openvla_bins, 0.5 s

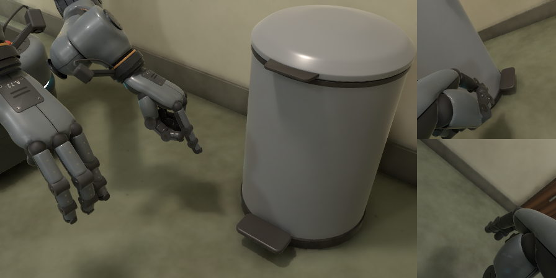R -181 45 531, -1 81 59, 79 37 -49, 96, tips 17 -13 122, 29 106 123, 6 107 125, -18 107 121. L -77 6 778, 4 89 45, -99 -3 16, 0, tips 36 -77 94, 29 -106 123, 6 -40 64, -13 -38 59. Camera 630, 1 -80 -59

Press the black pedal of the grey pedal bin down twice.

128 128 128 128 128 128 255 128 128 128 128 128 128 128 128 128 128 128 128 162 193 90 112 89 97 0 128 128 128 128 128 128 128 128 128 128 128 128
